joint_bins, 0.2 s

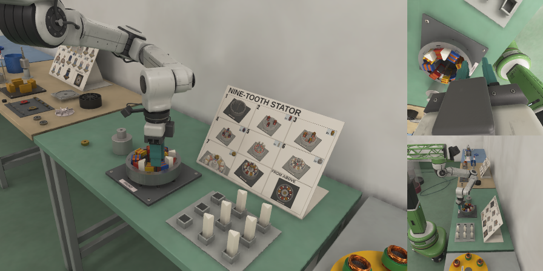R joints -24 75 109 132 -66 -87 -57, 521 -182 140, 0 0 -100, -82 -58 0, 33. Torso joints 566. Base. Camera -1 -755 616, 70 55 -46, 64 -77 5

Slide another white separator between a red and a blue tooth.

160 112 110 108 128 113 77 89 128 128 128 128
